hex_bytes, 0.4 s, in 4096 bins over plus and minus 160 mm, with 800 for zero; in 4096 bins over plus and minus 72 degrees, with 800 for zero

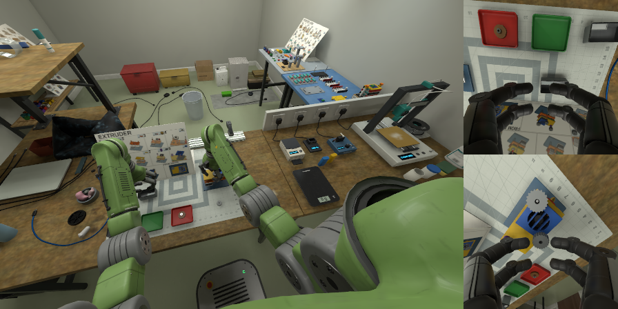R -93 679 415, -9 99 -13, 82 0 -58, 29, tips 19 -23 130, 18 22 130, -18 21 130, -18 -22 130. L -388 648 337, 3 100 1, -96 4 -27, 22, tips 18 19 131, 18 -19 131, -18 -19 131, -18 19 131. Base. Camera 789, 0 78 63, 100 0 0

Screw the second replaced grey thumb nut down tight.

8598AF7F77227FF267C54800800800800800800800800800800800800800800800800800800D32800800800800800800800800800800800800800800800
